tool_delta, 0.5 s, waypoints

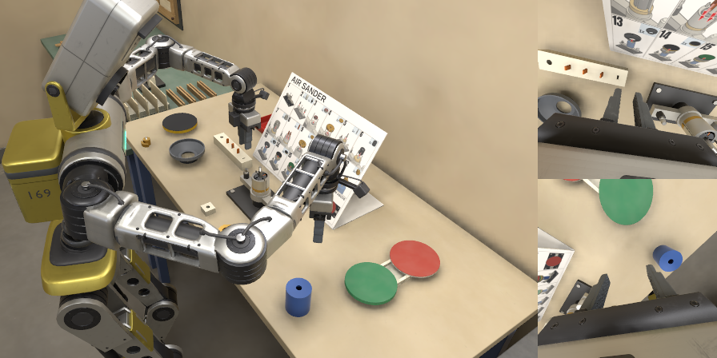R 118 772 811, 0 100 0, -13 0 -99, 64. L -68 829 1240, 0 100 0, 55 0 -84, 22. Base. Camera 934, 0 62 79, 100 0 0

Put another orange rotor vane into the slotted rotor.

R500500500 L513442523500500500500 B500500500
